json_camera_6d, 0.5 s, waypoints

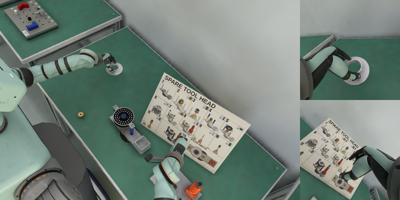R 113 173 942, 8 15 99, 58 -81 7, 33, tips 12 8 105, 13 71 105, 5 37 62. L -192 -178 1279, 42 54 73, -11 83 -55, 30, tips 13 -9 105, 13 -66 105, 5 -37 54. Base. Camera 1080, 10 -55 -83
{"right": {"position": [0.113, 0.173, 0.942], "rotation": [-0.813, -0.562, 0.155, 0.577, -0.814, 0.074], "gripper": 0.033, "thumb": [0.012, 0.008, 0.105], "index": [0.013, 0.071, 0.105], "middle": [0.005, 0.037, 0.062]}, "left": {"position": [-0.192, -0.178, 1.279], "rotation": [0.899, -0.156, -0.409, -0.106, 0.829, -0.550], "gripper": 0.030, "thumb": [0.013, -0.009, 0.105], "index": [0.013, -0.066, 0.105], "middle": [0.005, -0.037, 0.054]}, "base": [0.000, 0.000, 0.000]}

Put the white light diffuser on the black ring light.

{"right": {"position": [0.112, 0.173, 0.942], "rotation": [-0.813, -0.562, 0.155, 0.577, -0.814, 0.074], "gripper": 0.032, "thumb": [0.012, 0.009, 0.104], "index": [0.013, 0.070, 0.105], "middle": [0.005, 0.037, 0.063]}, "left": {"position": [-0.163, -0.107, 1.180], "rotation": [0.882, -0.075, -0.465, -0.225, 0.801, -0.555], "gripper": 0.016, "thumb": [0.013, -0.022, 0.104], "index": [0.014, -0.053, 0.104], "middle": [0.005, -0.037, 0.053]}, "base": [0.000, 0.000, 0.000]}
